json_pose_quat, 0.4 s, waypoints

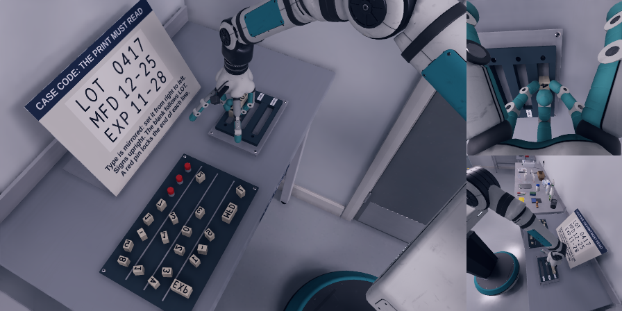R 708 -2 37, -1 9 -100, 82 -58 -6, 88, tips 0 -119 127, 112 -36 129, 11 12 147, 13 -17 94, -15 -6 146. Base. Camera 194 454 849, 41 -37 -83, -66 -75 0
{"arm": {"position": [0.708, -0.002, 0.037], "rotation": [0.042, -0.888, -0.459, -0.013], "gripper": 0.088, "thumb": [0.000, -0.119, 0.127], "index": [0.112, -0.036, 0.129], "middle": [0.011, 0.012, 0.147], "ring": [0.013, -0.017, 0.094], "little": [-0.015, -0.006, 0.146]}, "base": [0.000, 0.000, 0.000]}

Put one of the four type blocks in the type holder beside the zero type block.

{"arm": {"position": [0.709, -0.003, 0.037], "rotation": [0.041, -0.888, -0.459, -0.013], "gripper": 0.094, "index": [0.112, -0.037, 0.129], "middle": [0.016, 0.019, 0.147], "little": [-0.023, -0.009, 0.146]}}
